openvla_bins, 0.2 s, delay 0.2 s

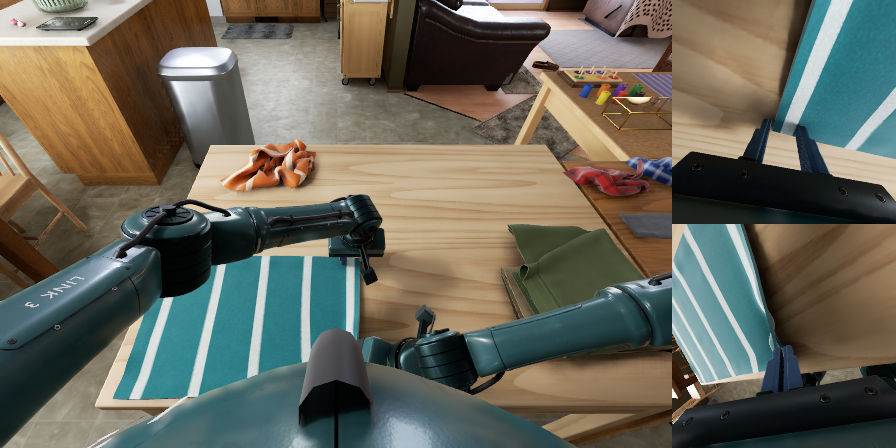R 44 253 558, -42 42 80, 86 46 22, 3. L 40 81 738, 0 45 89, -100 0 0, 36. Base. Head 0 48. Camera 1420, 0 -67 -74

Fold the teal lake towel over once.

128 128 128 128 128 128 0 128 128 129 128 128 128 83 128 128 128 128 128
